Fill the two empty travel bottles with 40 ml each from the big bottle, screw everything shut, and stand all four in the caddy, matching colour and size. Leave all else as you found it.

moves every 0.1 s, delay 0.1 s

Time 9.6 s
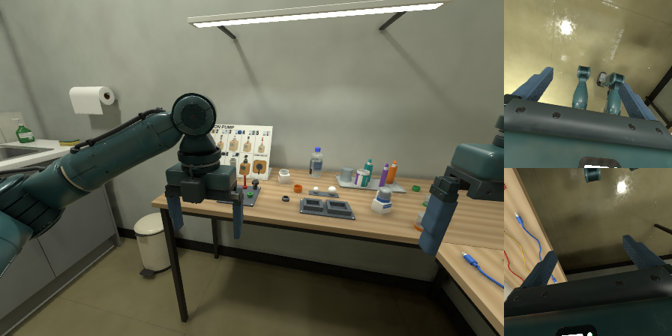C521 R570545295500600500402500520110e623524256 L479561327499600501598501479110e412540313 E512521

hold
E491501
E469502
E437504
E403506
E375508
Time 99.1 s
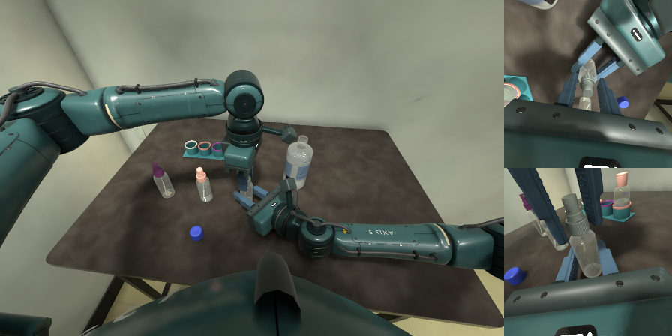C545 R494602335432520570572501570032e604578284 L497592331501600501461501408033e424542319 E505545

L500500500500556500500
L501499500500557500500
L500499500500557500500
L500500500500556500500
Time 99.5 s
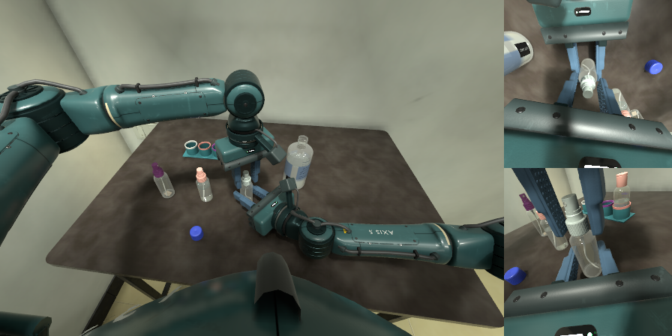C545 R494602335432520570572501570032e604578284 L497592332501600499406501465033e424542319 E505545

L500500500500556500500e499498500
L500500500500557500500
L499500500500557500500
L499500500500556500500
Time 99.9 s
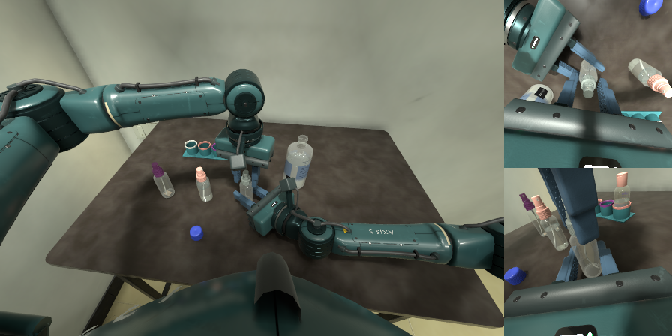C545 R494602335432520570572501570032e604578284 L497592333500600499410501544033e424541319 E505545

L500500500500552500467e500499500
L500500500500534500500
hold
hold
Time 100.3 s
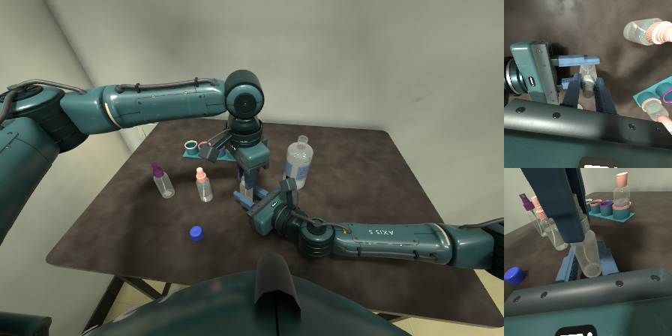C545 R494602335432520570572501570032e604578284 L498592333500600499451501587023e424542319 E505545

L500500500500500500500
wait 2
L500500500500482500500
L500500500500463500500
L500500500500454500500
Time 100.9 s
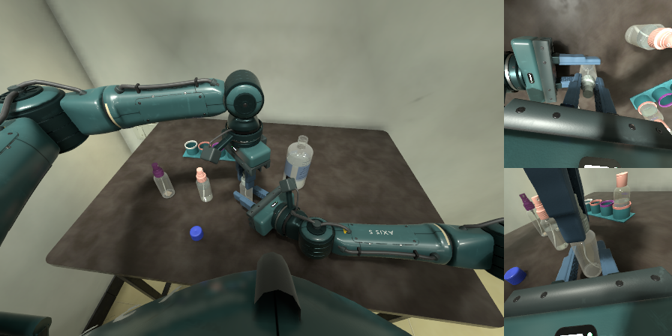C545 R494602335432520570572501570032e604578284 L498592333500600499437501578023e424542319 E505545

L500500500500454500500e499498500
L500500500500454500500
L500500500500454500500
L500500500500454500500
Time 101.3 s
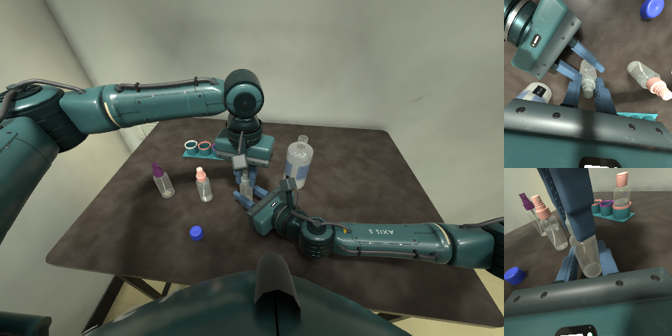C545 R494602335432520570572501570032e604578284 L497592333501600499403501522023e424541319 E505545

L500500500500454500500
L499500500500454500500e500497500
L499499500500454500500
L499499500500454500500
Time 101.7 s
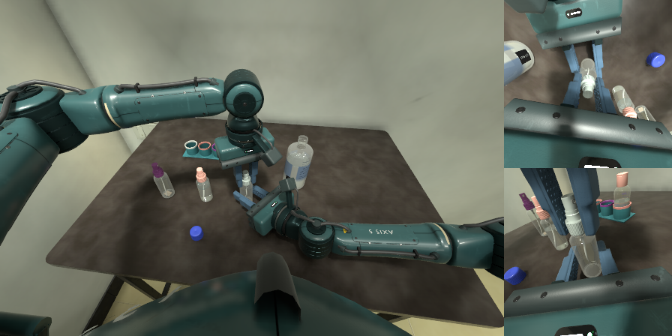C545 R493602335432521570572501570032e604578284 L496592332502600500409501458023e424542319 E505545

L500499500500454500500
L500499500500454500500
L501499500500454500500
L501500500500455500500e501496501
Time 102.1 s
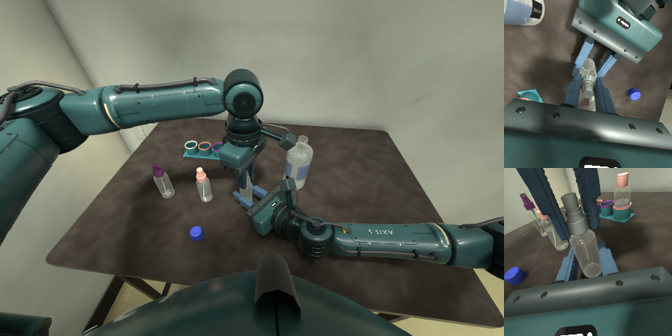C545 R493602335432520570572501570032e604578284 L496592331502600501455501411023e424542318 E505545

L501500499500454500500
L500499499500454500500
L500498499500454500500
L500499499500454500500
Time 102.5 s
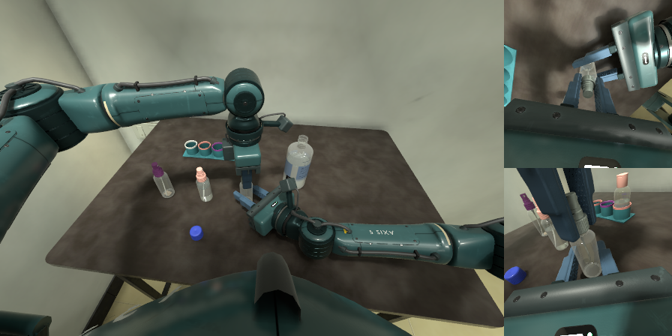C545 R494602335432520570572501570032e604578284 L497591330501600502519502402023e424541319 E505545

L500499499499454500500
L500499500499454500500
L500499500500454500500e500497500
L500499499500455500500
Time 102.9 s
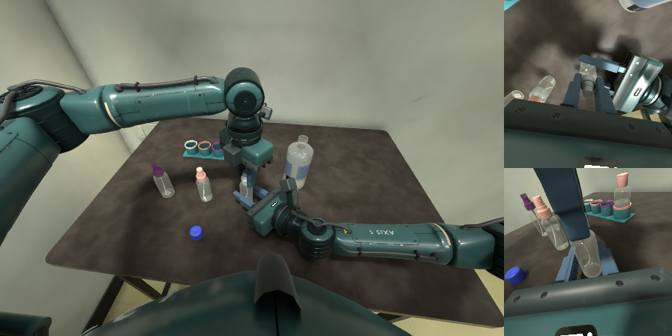C545 R494602335432520570572501570032e604578284 L498591330500600501576501435023e424542319 E505545

L500499499500455500500
L500499499499454500500
L500499499499454500500e499498500
L500499499500454500500
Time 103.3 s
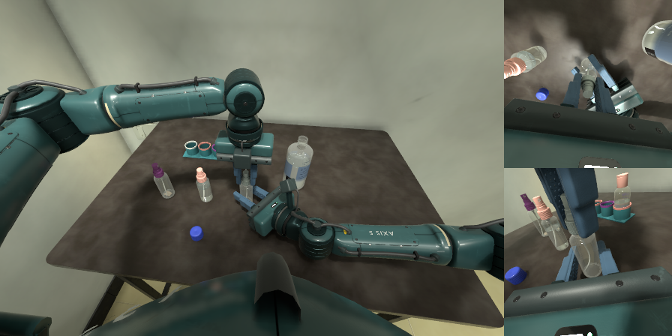C545 R494602335431520570572501570032e604578283 L499591331499600501600501495023e424542319 E505545

L500498499500454500500
L500499499500454500500
L500499499499457500500
L500500500500473500500
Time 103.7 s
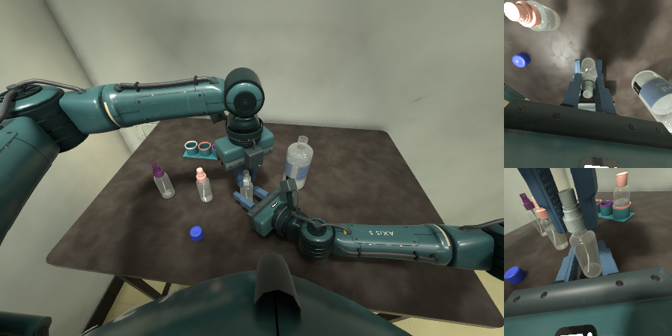C545 R494603335432520570572501570032e604578283 L499591331498600500582501557023e424541319 E505545

L500500500500489500500
hold
hold
L500498499
L500495499e499495501
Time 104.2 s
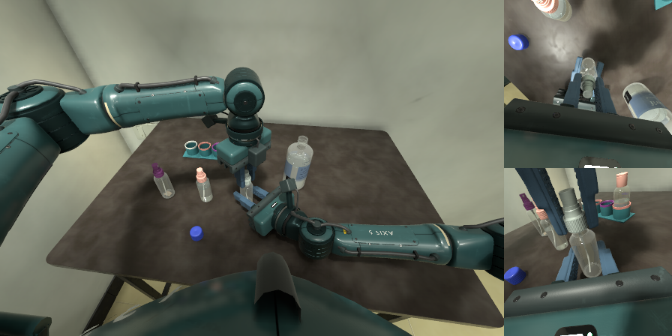C545 R494603335432520570572501570032e604578283 L499591332498600500571501570023e424542319 E505545

L500491500e500493500
L500488500e501493500
L500486501e501491500
L500485501
